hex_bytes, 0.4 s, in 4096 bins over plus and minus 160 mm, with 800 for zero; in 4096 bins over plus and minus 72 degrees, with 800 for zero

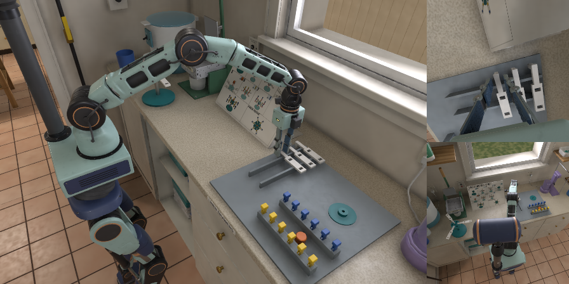R 258 736 862, 0 100 0, 86 0 52, 30. Base. Camera 793, 0 63 78, 100 0 0

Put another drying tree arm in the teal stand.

800800800800800800FFE800800800
